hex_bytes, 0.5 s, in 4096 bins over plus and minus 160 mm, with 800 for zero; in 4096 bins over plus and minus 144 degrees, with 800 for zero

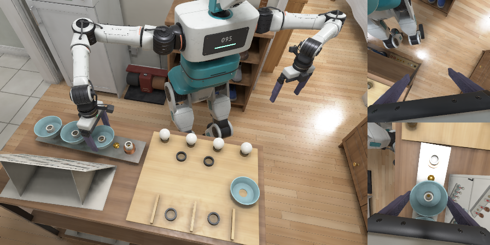R -330 846 559, 0 100 0, -21 0 -98, 115. L 498 772 760, 0 100 0, 93 0 37, 128. Base. Camera 935, 3 79 61, 100 -3 0

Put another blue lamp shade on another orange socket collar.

8018068008008008002E3800800800800800800000800800800
